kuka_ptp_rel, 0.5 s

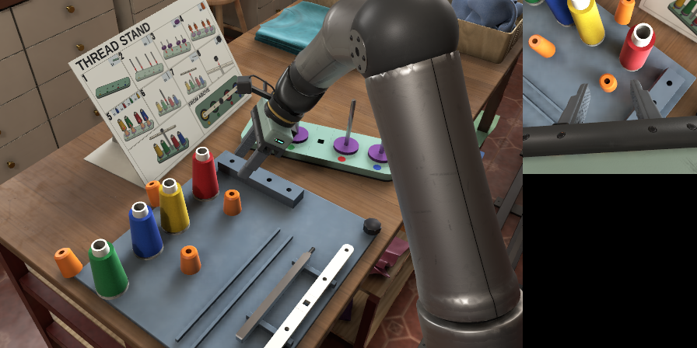R joints 23 32 -18 102 53 56 64, 543 -223 132, 38 37 -85, 69 -72 0, 52. Torso joints 481. Base. Camera 103 335 762, 42 -60 -68, -81 -59 1

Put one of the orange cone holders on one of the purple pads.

PTP_REL {A1 -0.72, A2 2.68, A3 1.98, A4 1.33, A5 2.55, A6 -3.76, A7 -2.60}
